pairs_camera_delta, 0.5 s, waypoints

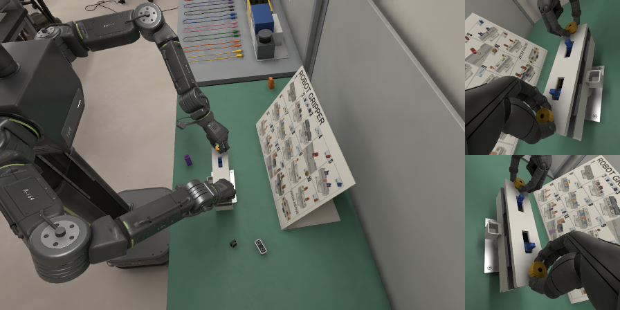R -33 138 861, 6 58 81, 61 -66 43, 17, tips 13 25 104, 21 56 105, 5 54 104, -8 34 51, -18 33 46. L -53 -25 973, 5 55 84, -79 -49 37, 17, tips 13 -26 104, 21 -54 105, 5 -56 105, -8 -34 51, -18 -33 46. Base. Camera 912, -7 -56 -83

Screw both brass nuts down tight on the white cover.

R: position x=-1 y=-2 z=+0 rotation rx=+4.5 ry=+28.6 rz=+40.7 grip=-15 thumb thumb_x=+1 thumb_y=+12 thumb_z=-4 index index_x=-2 index_y=-7 index_z=-2 middle middle_x=+0 middle_y=-6 middle_z=-2 ring ring_x=+0 ring_y=+0 ring_z=-3 little little_x=+0 little_y=+1 little_z=-2 | L: position x=+3 y=-1 z=-1 rotation rx=+2.5 ry=+28.0 rz=+41.2 grip=-15 thumb thumb_x=-1 thumb_y=-14 thumb_z=-4 index index_x=-1 index_y=+8 index_z=-2 middle middle_x=+0 middle_y=+9 middle_z=-2 ring ring_x=+0 ring_y=+0 ring_z=-3 little little_x=+0 little_y=-1 little_z=-2 | base forward=+0 left=+0 turn_left=+0.0
